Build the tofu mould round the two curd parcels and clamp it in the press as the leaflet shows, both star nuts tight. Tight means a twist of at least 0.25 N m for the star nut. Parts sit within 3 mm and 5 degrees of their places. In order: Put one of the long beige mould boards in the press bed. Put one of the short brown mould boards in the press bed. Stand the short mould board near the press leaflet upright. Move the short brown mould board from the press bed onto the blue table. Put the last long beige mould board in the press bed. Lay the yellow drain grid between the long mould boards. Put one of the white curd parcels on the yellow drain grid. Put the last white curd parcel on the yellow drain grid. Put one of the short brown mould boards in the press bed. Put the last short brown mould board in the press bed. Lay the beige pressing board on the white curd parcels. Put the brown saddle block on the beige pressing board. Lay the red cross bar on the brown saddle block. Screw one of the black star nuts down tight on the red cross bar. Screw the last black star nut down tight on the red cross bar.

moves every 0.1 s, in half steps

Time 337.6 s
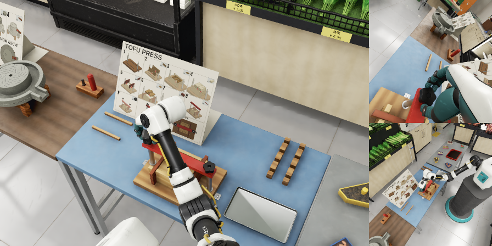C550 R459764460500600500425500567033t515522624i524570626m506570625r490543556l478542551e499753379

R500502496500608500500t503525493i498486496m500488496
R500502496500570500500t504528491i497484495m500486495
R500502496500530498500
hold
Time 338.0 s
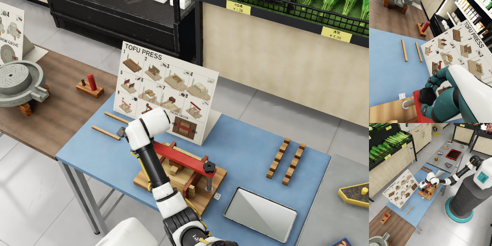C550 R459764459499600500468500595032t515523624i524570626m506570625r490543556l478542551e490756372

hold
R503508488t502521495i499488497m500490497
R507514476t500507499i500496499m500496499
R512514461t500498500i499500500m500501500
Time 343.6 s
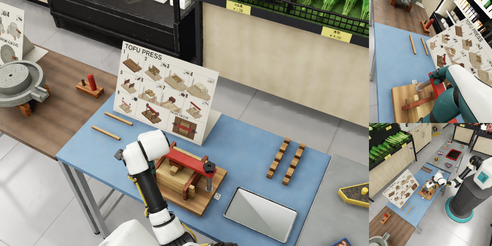C550 R460765440500600501470499595092t515490623i523600626m504593626r490541566l478539559e486764358

R484506553m502517498
R509504562m500517498
R519502565m499517498
R517498563m497508499
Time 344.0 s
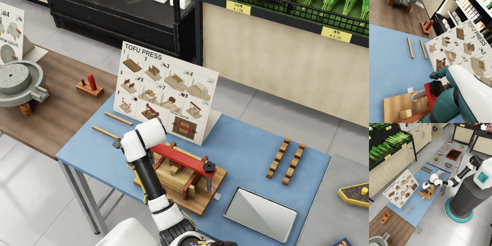C550 R458766452500600500468500595096t515490623i523601626m508610624r490541566l478539559e488759367

R506496550m498497500
R501496528m498493501
hold
hold
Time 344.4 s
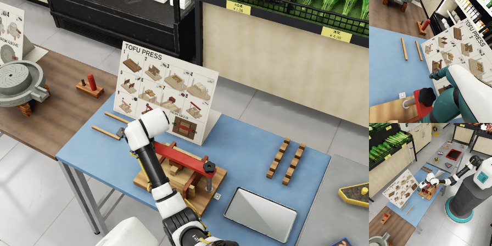C550 R459765460500600500468500595096t515490623i523601626m506606625r490541566l478539559e489756372

hold
hold
hold
R496498498
hold
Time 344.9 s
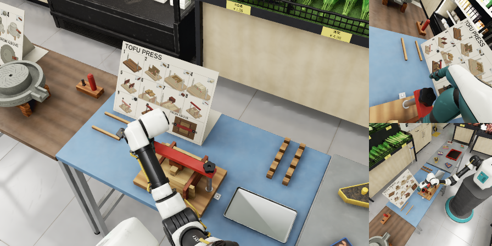C550 R459765460500600500468500595096t515490623i523601626m506605625r490541566l478539559e489756372

hold
hold
Rt500509501i500497500m500493500
Rt500516501i500491500m500487500
Rm500487500
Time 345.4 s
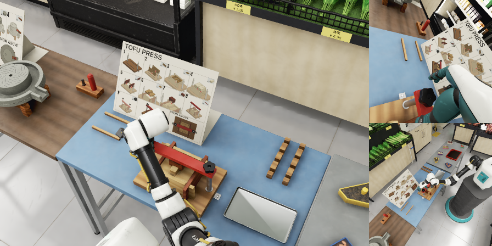C550 R459765460500600500468500595079t515501625i523594627m506596625r490541566l478539559e489756372

Rt500512500m500488500
Rt500513500i501494499m500488500
Rt500514500i501491499m500488500
Rt500513500i500490500m500488500
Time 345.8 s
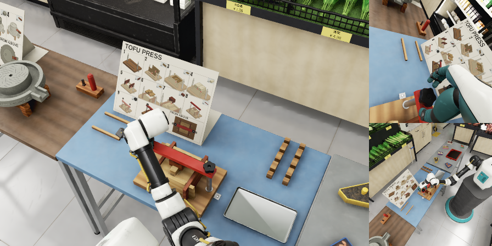C550 R459765460500600500468500595052t515516625i524585625m506581625r490541566l478539559e489756372

Rt500510500i500489500m500488500
Rt500509500i500488500m500488500
Rt500496500i500488500m500488500
Ri500487500m500498500
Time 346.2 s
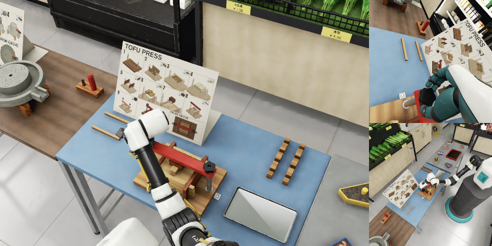C550 R459765460500600500468500595037t515520625i524573626m506571626r490541566l478539559e489756372

Rt501508498i499499499m500497498
Rt502524494i499495498m500491496r500500497l501500498
Rt504537489i498489496m500485494
R498500498500506500500t503528492i499489497m500487495r500500497l501500497
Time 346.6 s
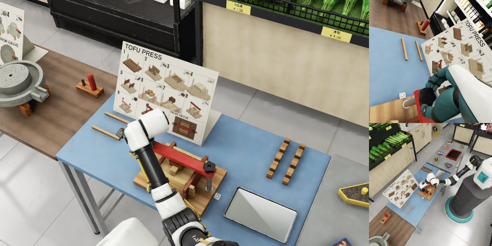C550 R459765459500600500469500595033t514522624i524570625m506570625r490540564l479539558e489756372

R498500498500532500500t503528492i499488497m499486495r500500497
R496500498500560500500t504531490i498487496m499484494r500500497l501500498
R498500498500574500500t506535488i498486496m499482493r500500497l500500498
R500500500502574500500t510535487r500500497l500500498
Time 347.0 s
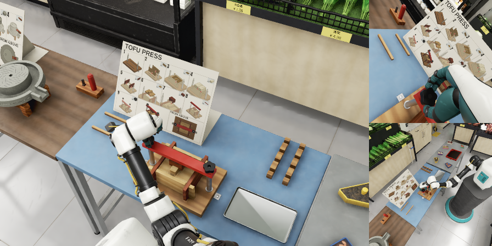C550 R458765459499600500509500600032t508523624i524568624m507571625r490540560l479540555e482755369

R502500498502560498500t512534488l500500498
R504500498500540498500t514534488i497489497m498480492r500501497l500501498
R500500498500496500500
Rt516534488l500501498
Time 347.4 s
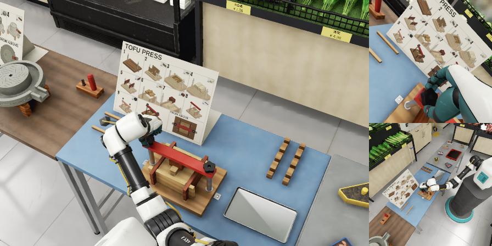C550 R458765460499600501523500597031t509523624i524567624m506571625r490541557l479540553e478753369

hold
R502500498t515534487r499501499l500501499
hold
Rt513530490i498490497m499482493r500501499
Rt504513498i499496499m500492498
Rt498499500i500501500m500501500r501499501l500499500
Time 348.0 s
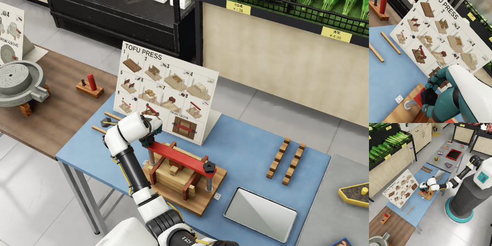C550 R458765460499600501522500598032t511523624i524568625m506572625r490542556l478542551e478753369

Rt498497500i500503500m500503500r500499501
Rt499496499i500505500m500505500
Rt502487500i500514501m500513500r500499502l500500502
Rt504488500i500514501m500509500r500499506l501499503
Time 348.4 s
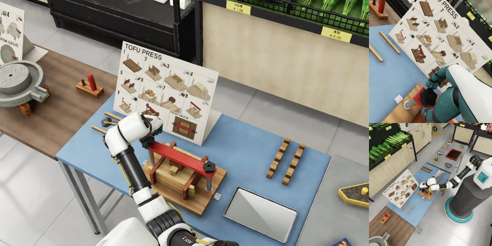C550 R458765460499600500523500597050t511514624i524578625m506581625r490541558l478541552e479753369

Rt504493500i500508500m500505500l501498504
Rt503499500l501499505
Rm500499500r500500502
R498498498r500500502
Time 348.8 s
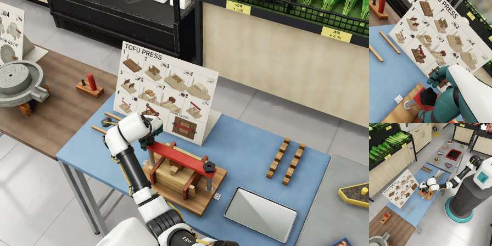C550 R458765460499600500523500597057t515510624i524582625m506583625r490540563l479539558e479753369

R498484498t500501500r500500502l500500502
R500464496r500500502
R501438488
R501418478
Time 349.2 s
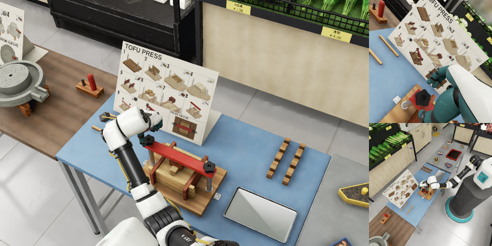C550 R458756458499600501523500597057t515511624i524582625m506583625r490540566l479539559e477751370

R502414460
R505422444
R505438438
R505452442
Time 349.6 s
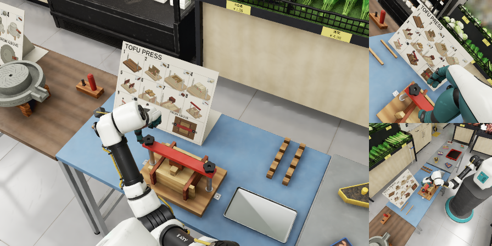C550 R459741448499600501523499597056t515511624i524582625m506583625r490540566l479539559e472748370

R504470456
R501482468
R501492482
hold
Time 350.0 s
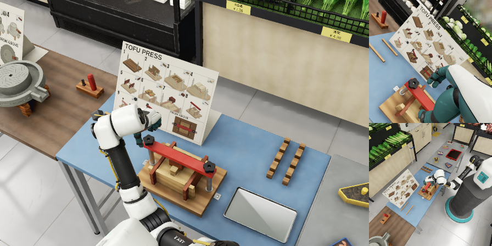C550 R460738442499600501523499597056t515511624i524582625m506583625r490540566l479539559e469748368

hold
hold
hold
hold
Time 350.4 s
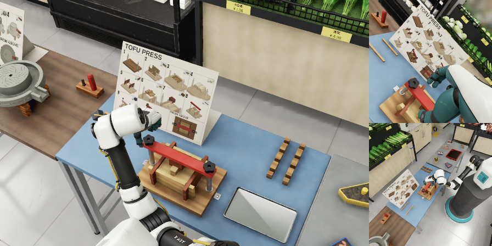C550 R460738442499600500523500597056t515511624i524582625m506583625r490540566l479539559e469748368

hold
hold
hold
hold
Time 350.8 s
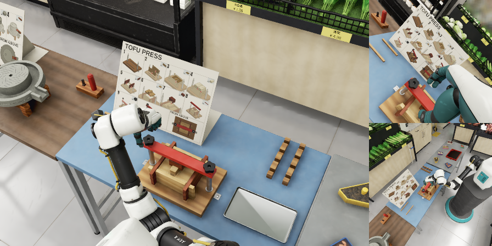C550 R460738442499600500523500597056t515511624i524582625m506583625r490540566l479539559e470748368

done
